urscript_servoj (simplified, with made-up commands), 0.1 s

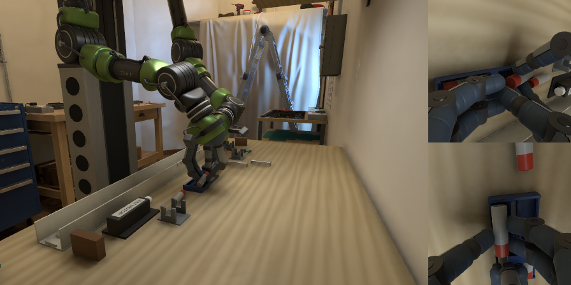R joints 9 -12 93 14 -46 167, 418 -243 32, -7 11 -99, -100 0 7, 8, tips 0 -12 144, 12 13 146, -12 13 147. L joints -34 14 46 97 -56 61, 413 -201 42, -1 -63 -78, -1 -78 63, 0, tips 0 4 143, 12 -4 145, -12 1 143. Torso joints 826. Base. Camera 632 -768 246, -33 92 -22, 94 34 0
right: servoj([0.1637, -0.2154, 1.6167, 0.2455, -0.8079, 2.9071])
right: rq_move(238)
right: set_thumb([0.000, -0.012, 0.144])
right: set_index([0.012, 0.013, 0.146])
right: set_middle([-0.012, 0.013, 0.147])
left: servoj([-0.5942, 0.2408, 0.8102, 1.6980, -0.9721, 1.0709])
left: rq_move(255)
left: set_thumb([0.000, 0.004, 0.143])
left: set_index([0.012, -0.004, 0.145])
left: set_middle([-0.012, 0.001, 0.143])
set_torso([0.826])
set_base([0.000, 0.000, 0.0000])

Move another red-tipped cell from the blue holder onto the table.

right: servoj([0.1665, -0.2274, 1.6856, 0.2356, -0.8661, 2.9225])
right: rq_move(255)
right: set_thumb([0.000, -0.002, 0.140])
right: set_index([0.012, 0.005, 0.143])
right: set_middle([-0.012, 0.003, 0.142])
left: servoj([-0.6018, 0.2562, 0.7665, 1.7047, -0.9594, 1.0463])
left: set_thumb([0.000, 0.001, 0.143])
left: set_index([0.012, -0.003, 0.145])
left: set_middle([-0.012, -0.001, 0.144])
set_base([0.000, 0.000, 0.0002])
